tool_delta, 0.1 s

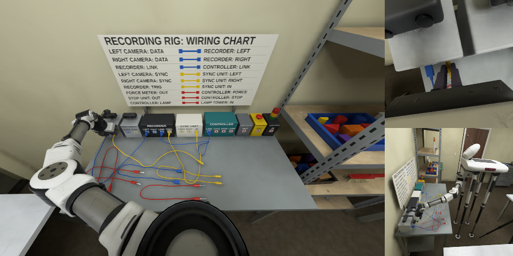R -491 600 538, 0 92 39, 100 0 1, 10. Base. Head 0 46. Camera 667, 0 72 70, 100 0 0

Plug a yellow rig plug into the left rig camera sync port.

R501501500500500500518 B500500500 E501500
